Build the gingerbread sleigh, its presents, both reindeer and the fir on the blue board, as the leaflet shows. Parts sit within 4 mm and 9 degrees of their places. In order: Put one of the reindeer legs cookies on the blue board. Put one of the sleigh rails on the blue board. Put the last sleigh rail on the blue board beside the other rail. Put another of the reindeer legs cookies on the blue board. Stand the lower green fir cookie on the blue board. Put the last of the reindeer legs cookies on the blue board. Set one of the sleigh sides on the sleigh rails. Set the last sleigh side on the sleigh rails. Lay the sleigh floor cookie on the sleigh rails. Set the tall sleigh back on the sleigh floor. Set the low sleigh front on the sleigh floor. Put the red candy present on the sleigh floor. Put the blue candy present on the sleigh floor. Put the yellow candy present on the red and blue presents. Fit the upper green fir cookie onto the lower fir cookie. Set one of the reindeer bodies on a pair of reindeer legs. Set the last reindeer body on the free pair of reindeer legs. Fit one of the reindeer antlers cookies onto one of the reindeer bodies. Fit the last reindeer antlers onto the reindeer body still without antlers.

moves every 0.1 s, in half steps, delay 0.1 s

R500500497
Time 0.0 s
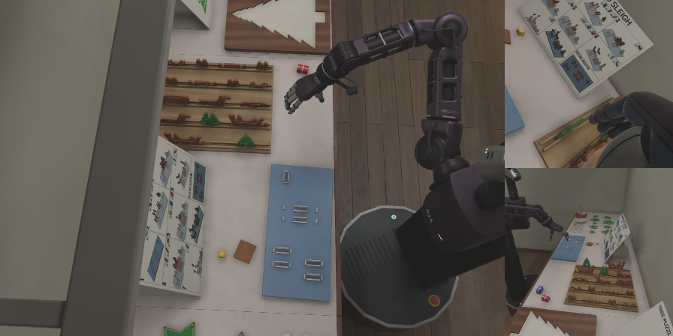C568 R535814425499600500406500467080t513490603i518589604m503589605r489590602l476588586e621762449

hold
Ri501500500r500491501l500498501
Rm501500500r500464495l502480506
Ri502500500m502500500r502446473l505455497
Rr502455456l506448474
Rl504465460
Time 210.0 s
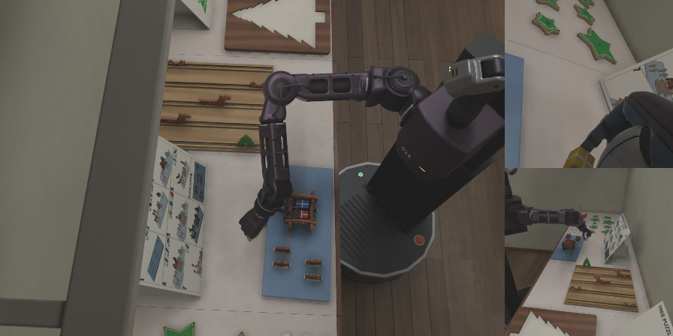C568 R499854341499600500429499430009t513523604i513552606m505538554r492536548l482535544e514782420

R554478523500540500500i500497499m500500503r500499503
R555478522500540500500t500502500i500498500m500500503l500499502
R555480522500540500500r500499502l500499502e502470470
R555484519501538498500m500500502e503454457
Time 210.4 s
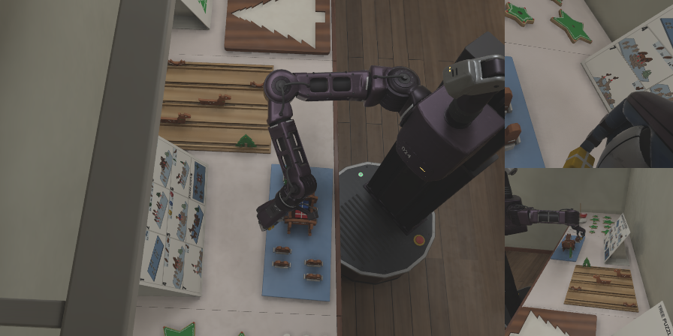C568 R509849346499600499412498453009t513523605i513553606m506537558r492534552l482534546e514782420

R555482519501540498500r500500501e508442446
R555482519503540497500t500501500m500500502r500500501e517426432
R554482520503540500500l501500501e527412420
R554484520503540500500r500500501e536414420
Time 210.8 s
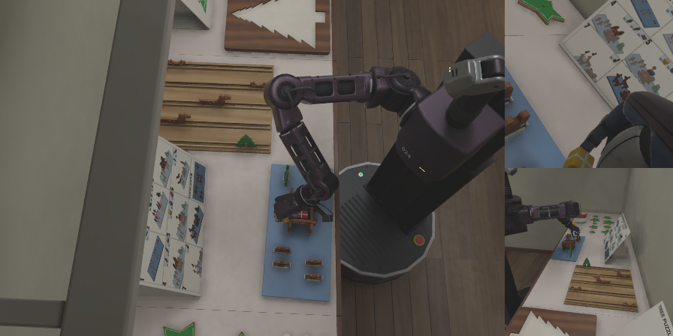C568 R520846350499600498402499479009t513523605i513553606m506537560r492534553l482533548e516770410

R553488522503540500500e540432424
R544496520503534500500e533456438
R532506515503526500500e524478452
R519508509e514492472
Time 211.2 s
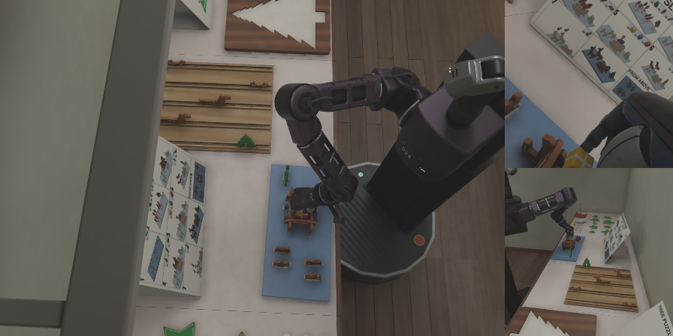C568 R530843354498600499400498505010t513522605i513552606m506537561r492534554l482533549e523757395

R509504502501506498500
hold
hold
R501504498i500499499
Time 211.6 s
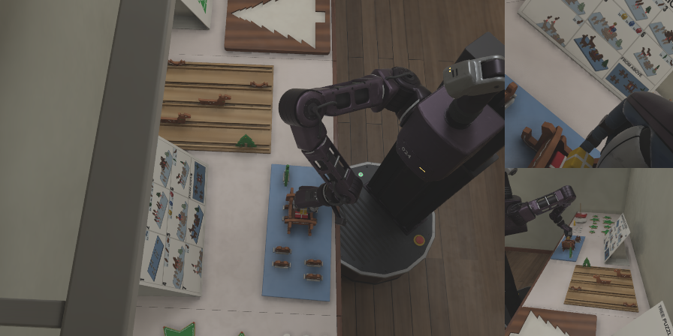C568 R532845356499600500401499512010t513522605i513552606m506537561r492534554l482533549e524756392

R501508498e504496493
R500514500498500499500e509496487
R500516500e508498485
R501518498e503506487
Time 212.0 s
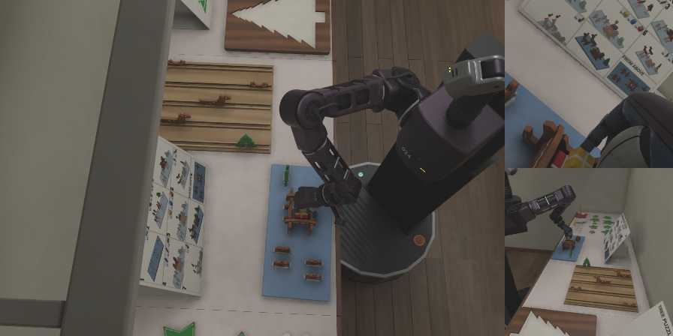C568 R532846356499600499401499512010t513522605i513553605m506537561r492534554l482533549e525755390

R501518498
R503518500t501502499i500498500
R503516500
R503510500
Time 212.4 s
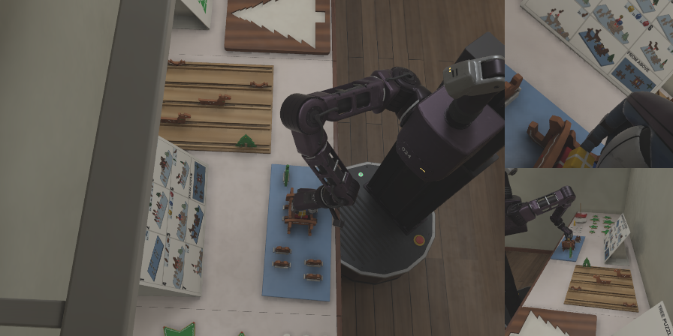C568 R531850355500600499401500512010t513522605i513553605m506537561r492534554l482533549e525757388

hold
R503500500t500502500
hold
hold
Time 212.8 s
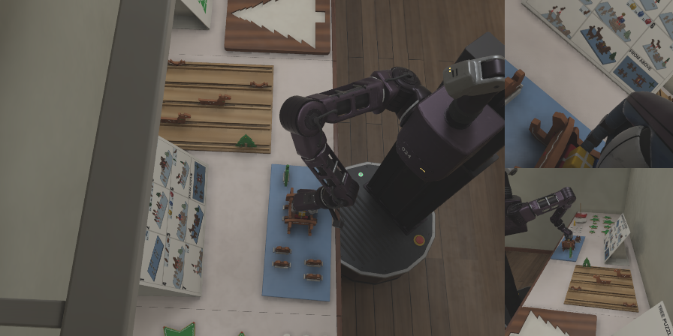C568 R532852356500600499401500512009t513522604i513553606m506537561r492534554l482533549e525759388

Rt500501500i500499500
Rt500499500i500501500
Rt500497500i500503500
Rt500494500i500506500
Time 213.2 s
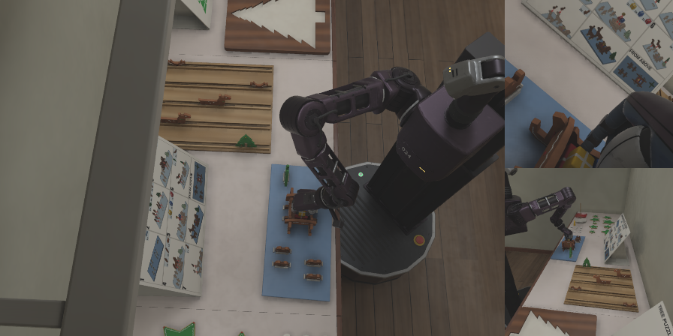C568 R532852356500600499401500512010t513522605i513553606m506537561r492534554l482533549e525759388

Ri500507500m500500501r500500501l500500501
Rt500499500
Rr500500501
R503496500r500500501
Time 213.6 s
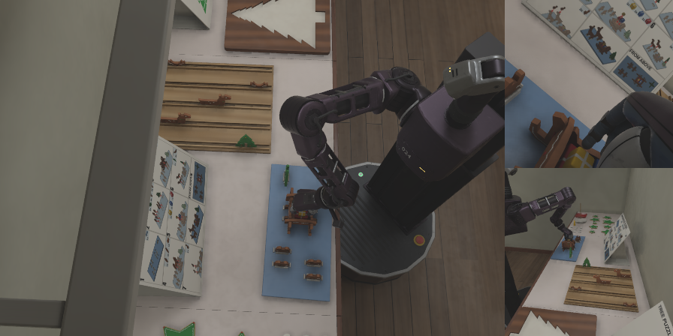C568 R532852356500600499401500512018t513517605i513560606m506537561r492534554l482533549e525759388

R503476500m500500501
R500458503500498503500t499500500i500499500
R491456516500488503500
R482466532500476500500
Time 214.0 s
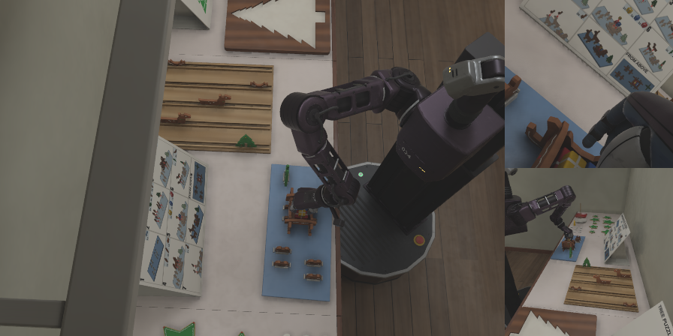C568 R531847356499600499401499511017t513519605i513560606m506537562r492534555l482533550e525755390

R472476544500466500500e487468582
R468484552500462500500e485478596
R468488552500460500500e479506622
R468490552500460500500e476536652
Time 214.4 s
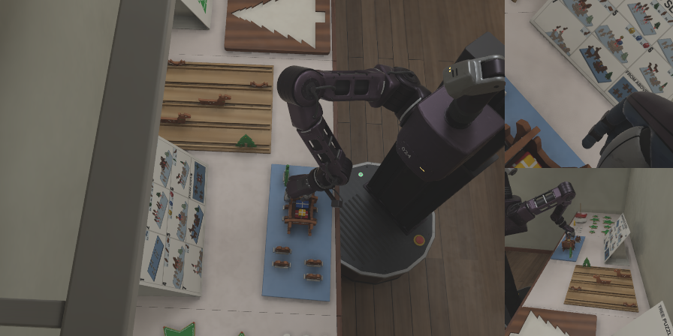C568 R526842364499600499401499490017t513518605i513560606m506537562r492534555l482533550e523749405

R467492553502460501500e486554668
R467492553502460501500e506560667
R467492553502460501500e525564663
R467494553500460500500e543570654
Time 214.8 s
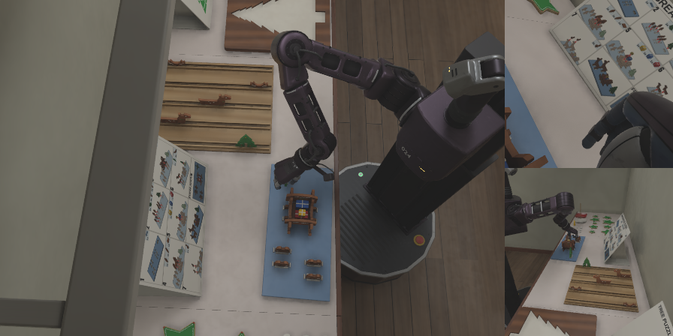C568 R519840375499600499408499462017t513518605i513560606m506537562r492534555l482533550e521758438

R467498553500460500500e555572638
R467500553502460501500e562572618
R467500553502460501500e566576600
R468500552500460500500e564576579
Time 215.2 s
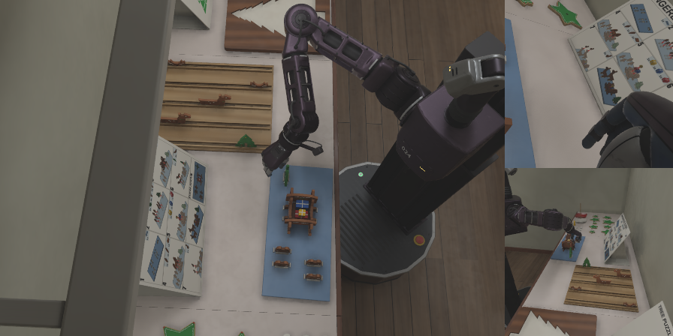C568 R512840387500600499422499438017t513518605i513560606m506537562r492534555l482533550e531772466

R468500552500458500500e558564558
R468500552502458501500e547548544
R468500552500458503500e535528530
R468502552502460501500e523512520
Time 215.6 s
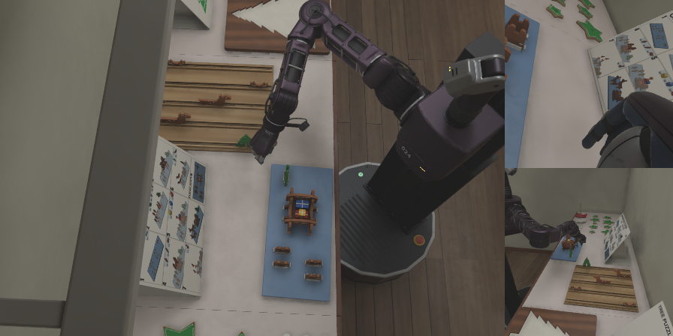C568 R505840398500600499443499418017t513518605i513560606m506537562r492534555l482533550e542785479

R465504555502458501500e514502512
R465504552502458501500e503496505
R467506550502460501500
R469510547502460501500
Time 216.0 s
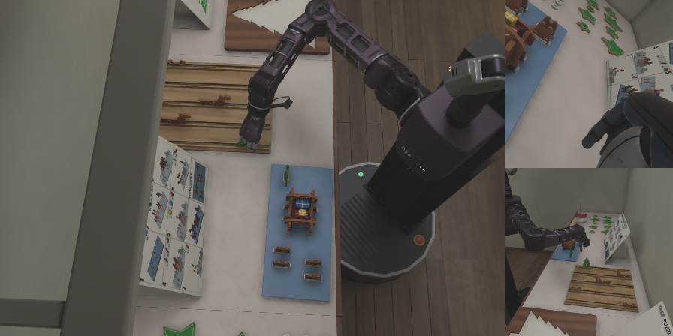C568 R498840409500600499468499405017t513518605i513560606m506537562r492534555l482533550e546787481

R473512540502466501500
R478516534500472500500
R489510519500484500500
R498504506
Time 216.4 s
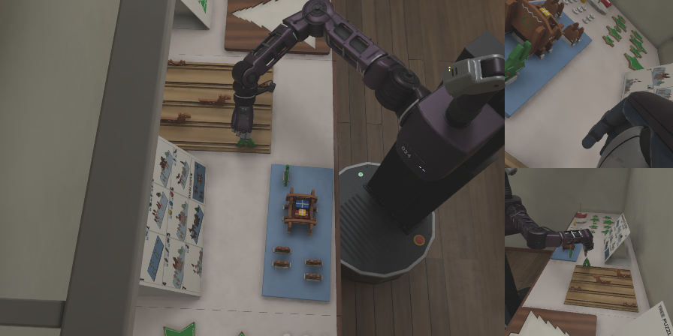C568 R492843418500600499492499400017t513518605i513560606m506537562r492534555l482533550e543785480

hold
hold
hold
hold
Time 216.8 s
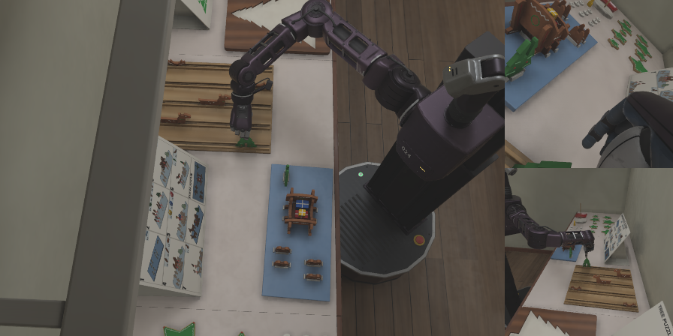C568 R491844419500600499495499400017t513518605i513560606m506537562r492534555l482533550e543785479

R500500497
hold
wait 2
R501516498502500501500t500503499i500496499
R500534500t501509498i501490498m500500499r500500499l500500499
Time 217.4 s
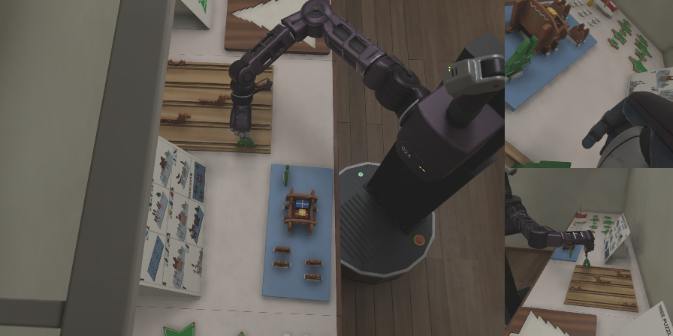C568 R491844419500600499495499400017t513518605i513560606m506537562r492534555l482533550e543785479

R500536500t500503499i500496499m499500500r499500500l500500501
R500528500t501508498i501493498m500500498r500500499l500500499
R501516498t499499501i499502501m500500501r500500501l500500501
Rt500502500i500498500m500499500r501500500
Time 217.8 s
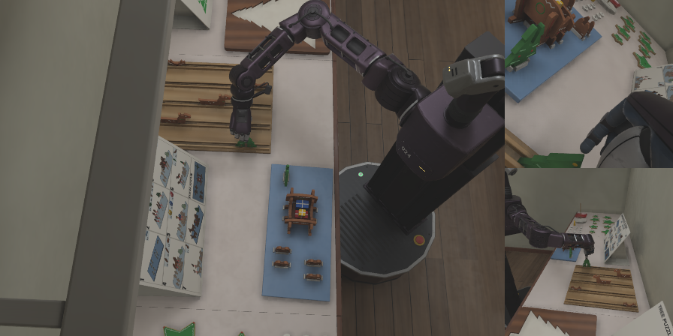C568 R491850419499600499495499400008t513524603i513553604m505537562r491534555l482533550e541785478

Rt500507499i501492498m500500498r500500498l500500498
Rt500501500i500498500m499500500r499500500l501500500
Rt500501501i500499501m500500501r500500501
Rt500496501i499505501m500500502l500500501
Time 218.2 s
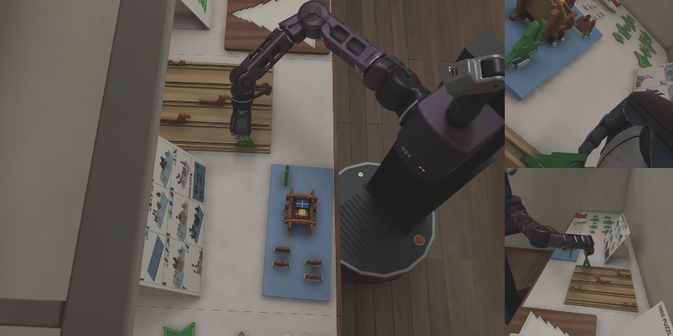C568 R491851419499600499495499400001t513529603i514548604m505536561r492534554l482533549e541785478

R503496500t500502500i500499500m500500499r500500499l500500499
R501484498t500503499i500497499m500500498r500500498l500500498
R503470497t500504501i500498501m500500501r499500500l500500501
R503456497i500498501m500500501r500500501
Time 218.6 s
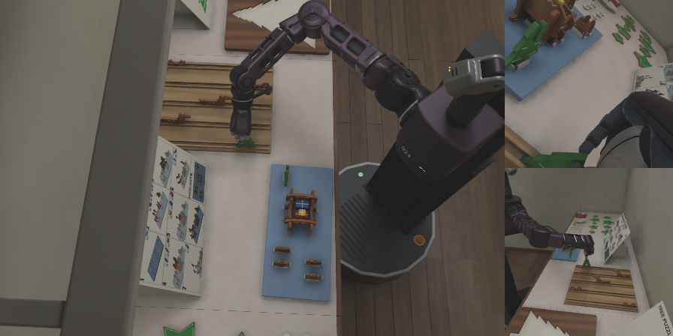C568 R491850419499600499495499400002t513528604i513549604m505536561r492534554l482533549e541785478

R503450500
R503464500t500504499i501495499m500500499l500500499
Rt500501500i500499500m500501500l501500500
Ri500501500
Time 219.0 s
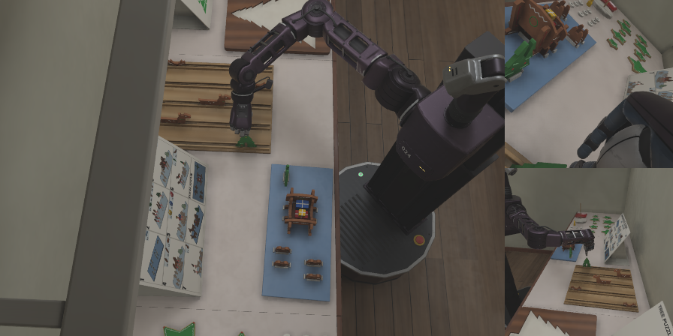C568 R491842419499600499495499400000t513531605i514547605m505536562r492534555l482533550e543785479

Rm500500501l500500501
hold
hold
hold
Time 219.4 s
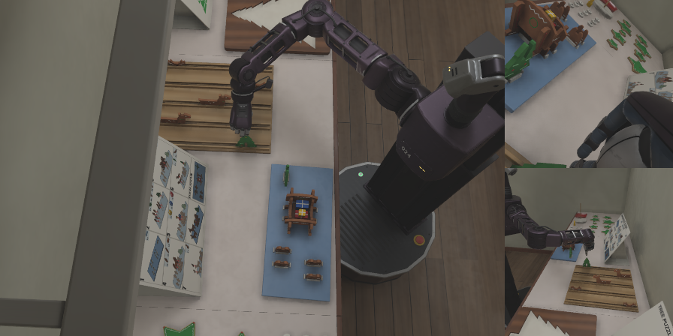C568 R491842419499600499495499400000t513531605i514548605m505537563r492534555l482533550e543785479

R501508498t500493500i499507500
R500514500
R500512500497500500500
hold
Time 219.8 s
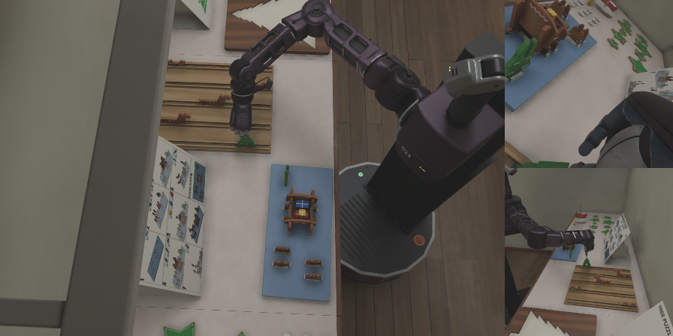C568 R491843420499600499495499400005t513527605i513552605m505537563r492534555l482533550e543785479

R501498498500500500500
hold
R503498497t500499500
hold
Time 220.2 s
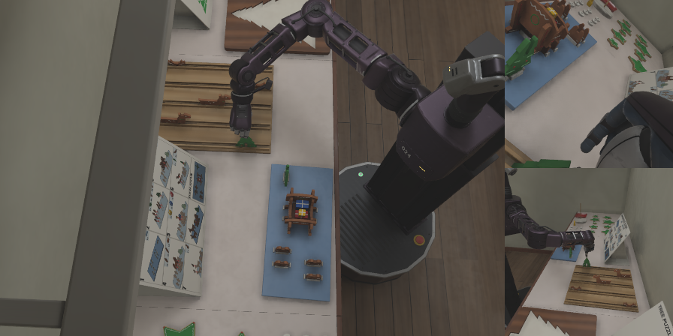C568 R491844420499600499495499400009t513524605i513555605m505537563r492534555l482533550e543785479

R501502498
R501518498
R503534497500498500500
R501536496
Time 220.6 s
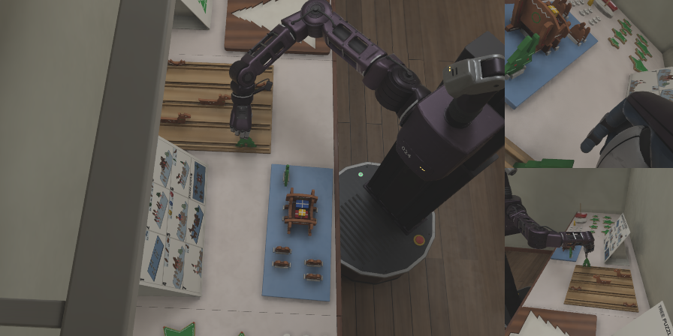C568 R491846420499600499495499400009t513524605i513555605m505537563r492534555l482533550e543785479

R500530497502500501500
R501518498
hold
hold
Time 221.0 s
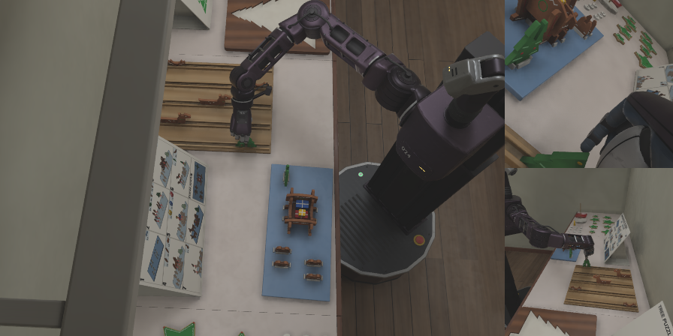C568 R491851419499600499495499400009t513523605i513555605m505537563r492534555l482533550e541785478

hold
Rt500506500i500495500
hold
Rt500506500i501495500
Rt500504499i501497499l500500499
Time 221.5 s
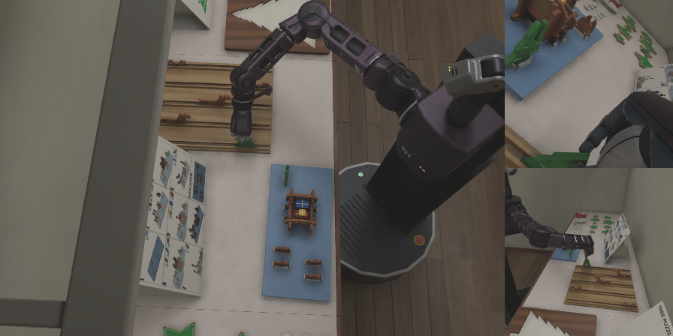C568 R491851419499600499495499400003t513528605i513551605m505536563r492534555l482533550e541785478

Rt500505498i501495498m500500498r500500498l501500498
Rt500503499i500497499m500500499r499500500l501500500
R501496498t500504499i500496499m500500498r500500499l500500499
R501484498m500500498r500501498l500501498
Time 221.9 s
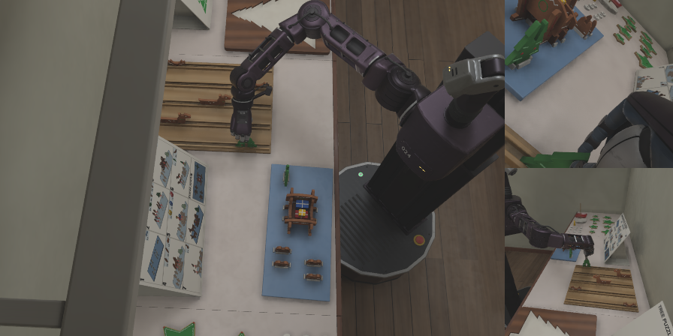C568 R491851419499600499495499400000t513530604i514548605m505537561r491534554l482533549e541785478

R501470498m500500497r500500498l500500498
R501454498r500500498l501500498
R501450498
R501464498
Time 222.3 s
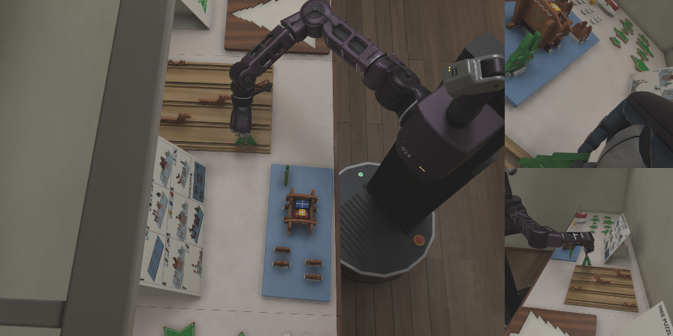C568 R491845419499600499495499400000t513531604i513548605m505537559r492534552l482533547e542785479

Rm500500499r500501499l500501499
hold
hold
R521486479
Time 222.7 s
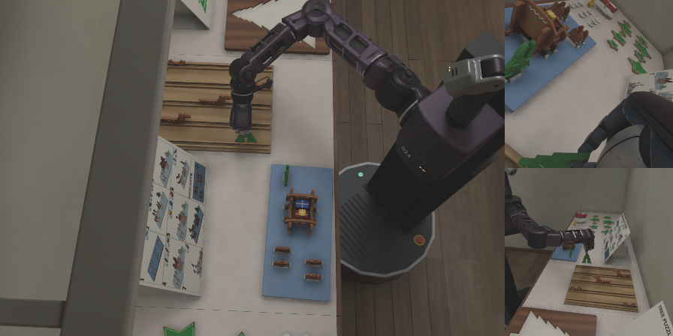C568 R491842419499600499495499400000t513531604i513548605m505537558r492535551l482534546e543785479

R544470459500502500500
R565456440500504500500
R576450431500504500500
R580452429498504499500
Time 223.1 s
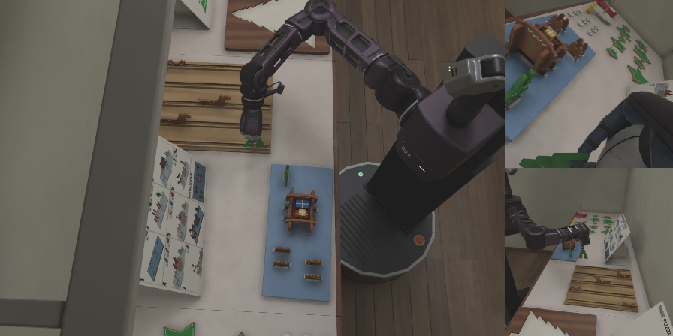C568 R501835411499600500493499400000t513531604i513548605m505537558r492535551l482534546e545785481

R580458429498506499500
R580464429
R578472432500504497500
R559490448500504497500
